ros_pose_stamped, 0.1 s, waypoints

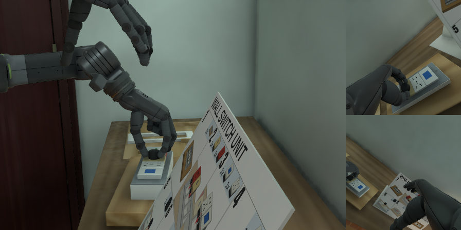R 435 -164 333, 0 0 -100, 100 0 0, 96, tips 15 -12 123, 21 106 124, 4 106 125, -13 107 122, -28 104 102. L 500 81 94, 3 -2 -100, -99 12 -3, 20, tips 15 -29 124, 23 -64 125, 6 -65 126, -10 -43 56, -22 -42 51. Base. Camera 508 -849 422, 4 97 -26, 100 -5 -3
right_pose: {position: {x: 0.4348, y: -0.1641, z: 0.3329}, orientation: {x: -0.707, y: -0.707, z: 0.001, w: 0.001}}
right_gripper: {position: 0.0960}
right_thumb: {thumb_x: 0.0150, thumb_y: -0.0120, thumb_z: 0.1231}
right_index: {index_x: 0.0211, index_y: 0.1057, index_z: 0.1242}
right_middle: {middle_x: 0.0040, middle_y: 0.1062, middle_z: 0.1253}
right_ring: {ring_x: -0.0125, ring_y: 0.1067, ring_z: 0.1216}
right_little: {little_x: -0.0282, little_y: 0.1044, little_z: 0.1022}
left_pose: {position: {x: 0.4997, y: 0.0812, z: 0.0938}, orientation: {x: -0.663, y: 0.748, z: -0.018, w: 0.004}}
left_gripper: {position: 0.0201}
left_thumb: {thumb_x: 0.0146, thumb_y: -0.0291, thumb_z: 0.1244}
left_index: {index_x: 0.0234, index_y: -0.0636, index_z: 0.1252}
left_middle: {middle_x: 0.0057, middle_y: -0.0648, middle_z: 0.1256}
left_ring: {ring_x: -0.0101, ring_y: -0.0427, ring_z: 0.0558}
left_little: {little_x: -0.0217, little_y: -0.0416, little_z: 0.0512}
base: {forward: 0.0000, left: 0.0000, turn_left: 0.000}

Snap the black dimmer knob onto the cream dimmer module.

right_pose: {position: {x: 0.4348, y: -0.1644, z: 0.3328}, orientation: {x: -0.707, y: -0.707, z: 0.001, w: 0.000}}
left_pose: {position: {x: 0.4998, y: 0.0813, z: 0.0947}, orientation: {x: -0.664, y: 0.748, z: -0.026, w: 0.005}}
left_gripper: {position: 0.0395}
left_thumb: {thumb_x: 0.0145, thumb_y: -0.0175, thumb_z: 0.1244}
left_index: {index_x: 0.0234, index_y: -0.0770, index_z: 0.1251}
left_middle: {middle_x: 0.0057, middle_y: -0.0765, middle_z: 0.1257}
left_ring: {ring_x: -0.0101, ring_y: -0.0417, ring_z: 0.0598}
left_little: {little_x: -0.0216, little_y: -0.0401, little_z: 0.0547}
